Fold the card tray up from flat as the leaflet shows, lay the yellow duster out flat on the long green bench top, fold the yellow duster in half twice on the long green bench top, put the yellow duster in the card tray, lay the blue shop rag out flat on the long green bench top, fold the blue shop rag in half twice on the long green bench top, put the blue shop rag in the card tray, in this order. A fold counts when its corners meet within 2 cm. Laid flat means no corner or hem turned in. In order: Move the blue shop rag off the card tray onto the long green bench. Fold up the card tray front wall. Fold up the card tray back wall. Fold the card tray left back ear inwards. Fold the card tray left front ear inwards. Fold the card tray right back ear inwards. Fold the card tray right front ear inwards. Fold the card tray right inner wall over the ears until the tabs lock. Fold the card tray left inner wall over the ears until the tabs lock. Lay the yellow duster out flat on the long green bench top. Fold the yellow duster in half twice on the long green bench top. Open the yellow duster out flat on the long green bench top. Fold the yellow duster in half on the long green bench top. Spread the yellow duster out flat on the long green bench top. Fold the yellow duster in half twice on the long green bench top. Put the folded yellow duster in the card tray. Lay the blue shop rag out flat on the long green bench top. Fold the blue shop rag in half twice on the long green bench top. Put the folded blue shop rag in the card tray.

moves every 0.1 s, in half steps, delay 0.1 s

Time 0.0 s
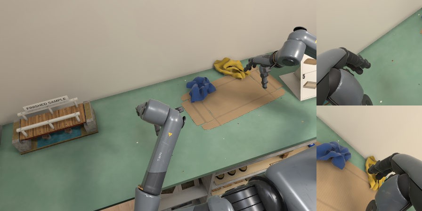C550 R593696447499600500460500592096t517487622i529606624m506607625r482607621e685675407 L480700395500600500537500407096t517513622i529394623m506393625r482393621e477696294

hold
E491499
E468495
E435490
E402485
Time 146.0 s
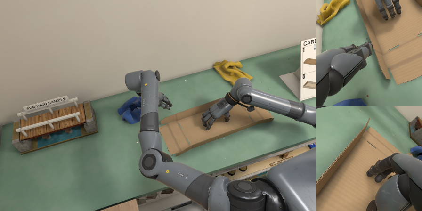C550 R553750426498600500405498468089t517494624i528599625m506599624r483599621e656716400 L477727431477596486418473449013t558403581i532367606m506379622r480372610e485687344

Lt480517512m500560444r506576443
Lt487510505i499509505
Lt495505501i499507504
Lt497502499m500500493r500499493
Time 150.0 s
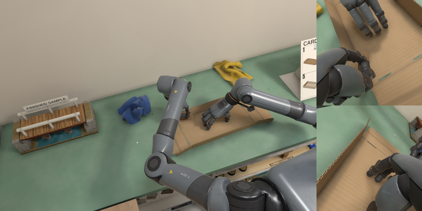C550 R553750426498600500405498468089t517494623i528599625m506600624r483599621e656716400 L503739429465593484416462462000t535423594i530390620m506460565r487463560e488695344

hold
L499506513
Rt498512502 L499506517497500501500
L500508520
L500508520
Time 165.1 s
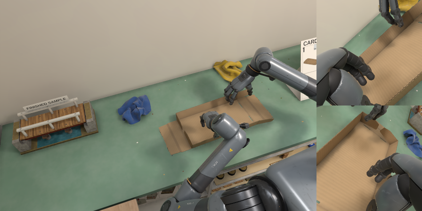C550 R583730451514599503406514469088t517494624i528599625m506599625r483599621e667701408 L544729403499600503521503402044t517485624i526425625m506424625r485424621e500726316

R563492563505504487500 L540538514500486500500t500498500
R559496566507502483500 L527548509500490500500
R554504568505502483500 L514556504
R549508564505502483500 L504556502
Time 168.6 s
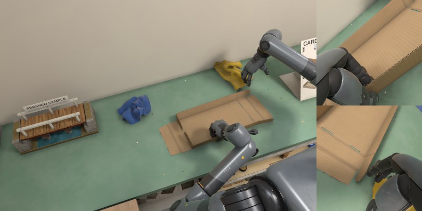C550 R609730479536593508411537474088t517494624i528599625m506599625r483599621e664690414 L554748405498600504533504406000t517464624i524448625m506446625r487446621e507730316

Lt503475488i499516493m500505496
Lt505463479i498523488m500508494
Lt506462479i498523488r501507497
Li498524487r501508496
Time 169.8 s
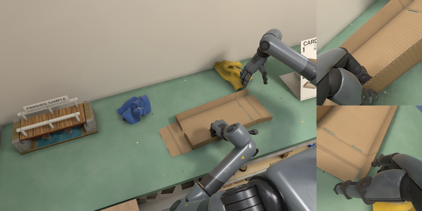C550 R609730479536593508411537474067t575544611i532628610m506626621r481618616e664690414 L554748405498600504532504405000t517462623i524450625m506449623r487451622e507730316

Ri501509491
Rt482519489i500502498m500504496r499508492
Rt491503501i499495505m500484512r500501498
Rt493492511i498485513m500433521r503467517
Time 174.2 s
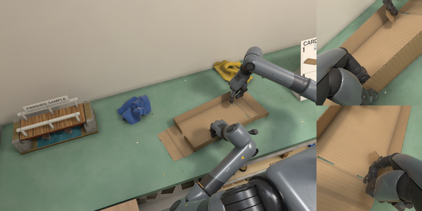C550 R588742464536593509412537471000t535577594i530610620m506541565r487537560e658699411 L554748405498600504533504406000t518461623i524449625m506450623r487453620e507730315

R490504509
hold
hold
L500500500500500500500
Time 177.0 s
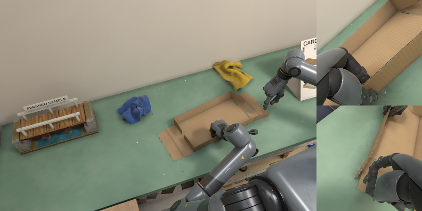C550 R623731442536593510412537471000t535577594i530610620m506541565r487537560e694694395 L554748405499600504533504406000t518461623i524449625m506450623r487453620e507731315

R520502452
R515500463
R511500472
R506502485
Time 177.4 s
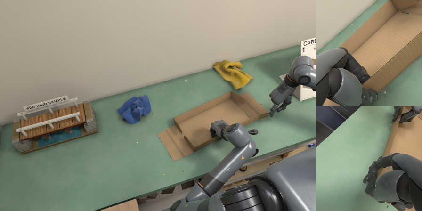C550 R627732433536593510412537471000t535577594i530610620m506541565r487537560e702691387 L554748405499600504533504406000t518461623i524449625m506450623r487453620e507731315

hold
hold
hold
L501502498
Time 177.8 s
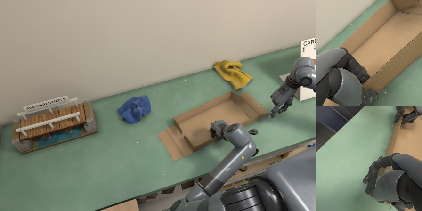C550 R628732432536593509412537471000t535577594i530610620m506541565r487537560e703691386 L554748405499600504533504406000t518461623i524449625m506450623r487453620e507731315

L501508498t505465481i498526486r500505497
L500514500
L500518500
R499500502 L498520499
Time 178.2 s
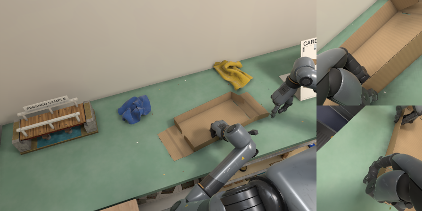C550 R628732431536593509412537471000t535577594i530610620m506541565r487537560e703691386 L554748405499600505533505406000t517461623i524449625m506450623r487453620e507731315

hold
Lt505464480i498525487m500507496r500503499
L498522499
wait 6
R498508506
R496516509
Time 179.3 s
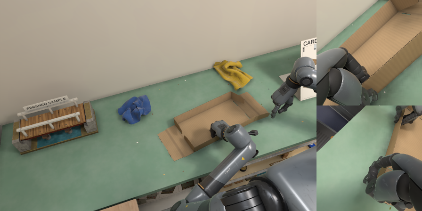C550 R628732431536593510412537471000t535577594i530610620m506541565r487537560e703691386 L554749405499600506533506406000t517461623i524449625m506450623r487452620e507731315

R495522513
R494528515
R495530517
R493530517
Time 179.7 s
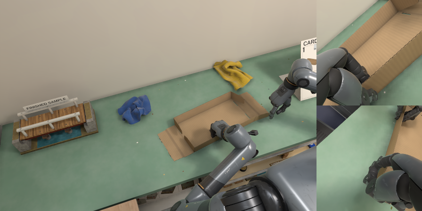C550 R627736433536593509412537471000t535577594i530610620m506541565r487537560e701693387 L554749405499600506533506406000t517461623i524449625m506450623r487452620e507731315

R493528517
R495526517
R495518524
R492510529
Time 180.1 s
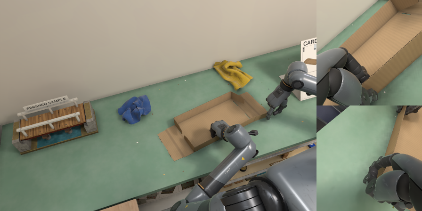C550 R626742436536593509412537471000t535577594i530610620m506541565r487537560e699695388 L554749405499600506533506406000t517461623i524449625m506450623r487452620e507731315

R491504533
R489500532
R485498531
R480498528
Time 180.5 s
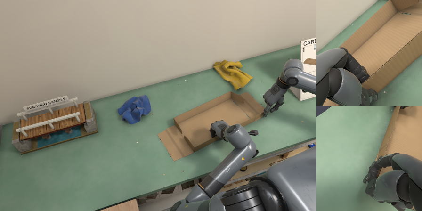C550 R624743442536593509412537471000t535577594i530610620m506541565r487537560e695697391 L554749405499600506533506406000t517461623i524449625m506450623r487452620e507731315

R477498525
R477498523
R474498522
R469498517i500500501
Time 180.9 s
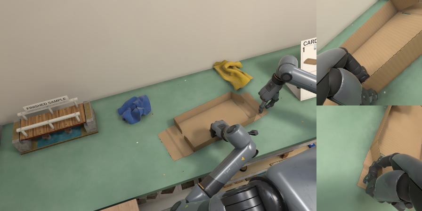C550 R620742447536593509412537471000t535577594i530610620m506541565r487537560e690698396 L554749405499600505533506406000t517461623i524449625m506450623r487452620e507731315

R467500512
R468500510
R469500507i500501500
R469498502
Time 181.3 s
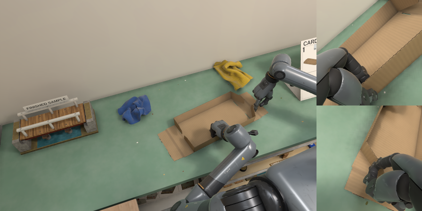C550 R613742450536593509412537471000t535577594i530610621m506541565r487537560e684699400 L554749405499600505533506406000t517461623i524449625m506450623r487452620e507731315

R467500497
R468502493i500499500
R470502490
R473502487
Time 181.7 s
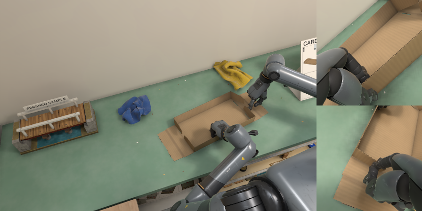C550 R607742449536593509412537471000t535577594i530611621m506541565r487537560e680701402 L554749405499600505533506406000t517461623i524449625m506450623r487452620e507731315

R474502485i500501499
R475504481
R479504478
R482504475i500500499
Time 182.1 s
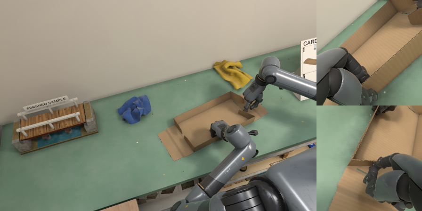C550 R601742445536593510412537471000t535577594i530610621m506541565r487537560e678702403 L554749405499600505533506406000t517461623i524449625m506450623r487452620e507731315

R485504474
R488504471i500500501
R492502473i500501500
R497502477
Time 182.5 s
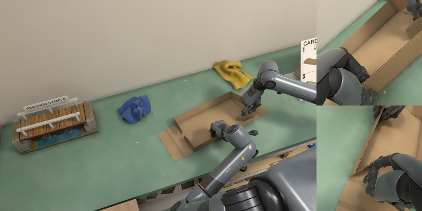C550 R598742439536593510412537471000t535577594i530610620m506541565r487537560e678703402 L554749405499600505533506406000t517461623i524449625m506450623r487452620e507731315

R499504482
R500504489
R500502496
hold
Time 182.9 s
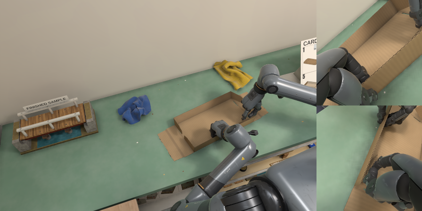C550 R598743435536593510412537471000t535577594i530610620m506541565r487537560e679704400 L554749405499600505533506406000t517461623i524449625m506450623r487452620e507731315

hold
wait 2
R498502504
R498502506
hold
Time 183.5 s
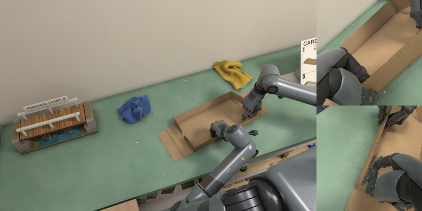C550 R598743435536593510412537471000t535577594i530610620m506541565r487537560e679704400 L554749405499600505533506406000t517461623i524449625m506450623r487452620e507731315

hold
hold
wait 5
R501500518
R505500535
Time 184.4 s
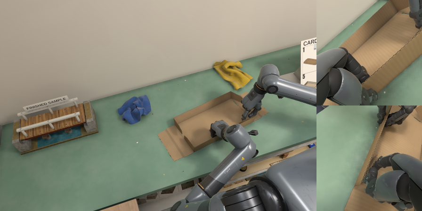C550 R598743435536593510412537471000t535577594i530610620m506541565r487537560e679704400 L554749405499600505533506406000t517461623i524449625m506450623r487452620e507731315

R512496548
R518492555
R528482553
R534472542
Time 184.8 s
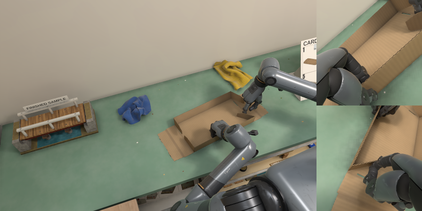C550 R601741445536593509412537471000t535577594i530610620m506541565r487537560e678702402 L554749405499600505533506406000t517461623i524449625m506450623r487452620e507731315

R536460528
R532452516499500502500
R523456507499500508500
R512468503496500516500
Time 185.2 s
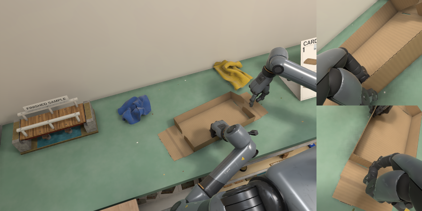C550 R608732450534593509411535471000t535577594i530610620m506541565r487537560e681697403 L554749405499600505533506406000t517461623i524449625m506450623r487452620e507731315

R503486499490500524500
R496500498489500528500
R494506498490500530500
R493506497490500530500
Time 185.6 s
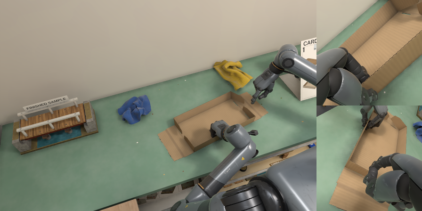C550 R608729449517599504406517469000t535577594i530610620m506541565r487537560e685698400 L554749405499600505533506406000t517461623i524449625m506450623r487452620e507731315

R493508497490500528500
R493508497492500525500
R494506500494500519500
R495504502496500514500
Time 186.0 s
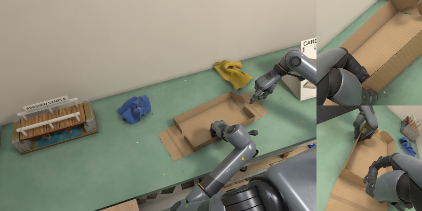C550 R606730447497600498405496469000t535577594i530610620m506541565r487537560e687703395 L554749405499600505533506406000t517461623i524449625m506450623r487452620e507731315

R497504501497500507500
hold
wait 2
Rt500498502
Rt499484516i500498501m500498512r500499505
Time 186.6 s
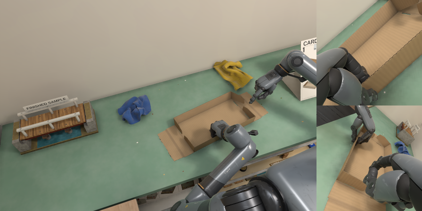C550 R606730447492600496405491469000t535577595i530610620m506541565r487537560e688705394 L554749405499600505533506406000t517461623i524449625m506450623r487452620e507731315

Rt494457529i500497503m500511540r501500527
Rt488431528i500496503m500542556r499521554
Rt486431514m500565545r496556556
Rt487448500m500556521r495569534
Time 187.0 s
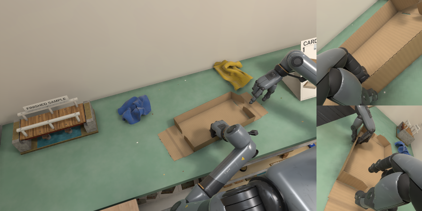C550 R606730447492600496405491469040t528528626i529608623m506561615r487543601e688705394 L554749405499600505533506406000t517461623i524449625m506450623r487452620e507731315

Rt492471495m500529504r496545510
Rm500512500r498519499
Rr499509498
Rm500503499
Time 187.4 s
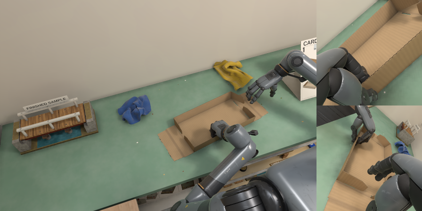C550 R606730447492600496405491469096t517488622i529604624m506605625r483600622e688705394 L554749405499600505533506406000t517461623i524449625m506450623r487452620e507731315

hold
hold
hold
R497502497498500504500t500510502i500496501m500496500r500496500 L494520500
R498504490498500506500t500516502i499491501m500490500r501490500 L486518496496502500500
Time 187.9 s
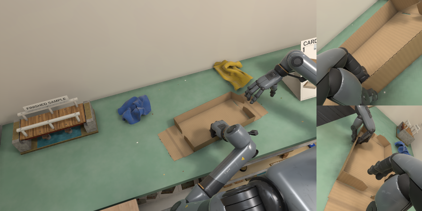C550 R606730447491600496405491469096t517487622i529604624m506607624r482607621e688705394 L554749405499600505533506406000t517461623i524449625m506450623r487452620e507731315

R495506485496500509500t500517501i499489500m500487500r501488500 L479514493497504501500
R495506481495502511500t499512500i499492499m500487500r501488500 L473512493498506499500
R495506476495502511500t499511500i499492499m500487500r501488500 L467510491498506499500
R495504474497502512500i499489500m500488500r501488500 L467508491497506501500
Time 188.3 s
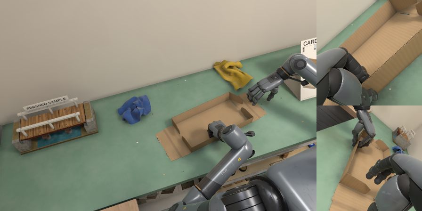C550 R605731443484599493406483470069t517506624i528591625m506592624r483593621e689707390 L550749405499600505529505405000t517461623i524449625m506450623r487452620e504730312

R497504477497502512500t500509500i500498500m500499500r501494500 L469506491497508501500
R498506478496502514500t501519498i500493500m500498500r500497500 L471504492500508500500
R497506477495502513500t500501500i500497500m500496500r500497500 L471502492500506500500
R497506477495502511500m500495500r500496500 L473500491500506500500
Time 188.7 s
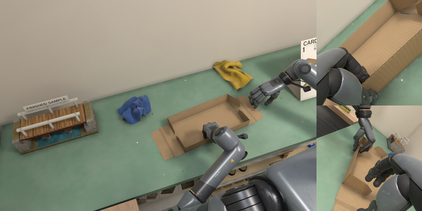C550 R604732438475596492408473472047t517521623i527584625m506586624r484584621e692710384 L544748403499600505525505403000t517461623i524449625m506450623r487452620e500727307

R497504477497502512500t500493500m500499500 L473498491500506500500
R497506475496502514500t500496500i500498500m500498500 L475494492500506500500
R497508477495502513500 L475492492500506500500r500505498
R496510479496502514500 L474492494499506502500
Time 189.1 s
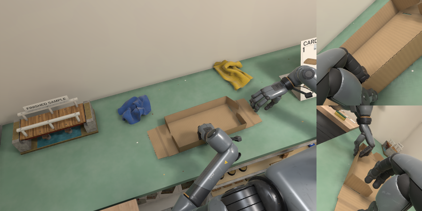C550 R603733433466593489410464474050t517514623i527581625m506582624r484580621e694714378 L539748401500600505521505402000t517461623i524449625m506450623r487452621e496724302

R493514480496502514500 L474490494500506500500
R492516482496502516500 L477488493500506500500e478478484
R493516486496502516500 L477488493500506500500
R491520490496502514500 L476488494500506500500
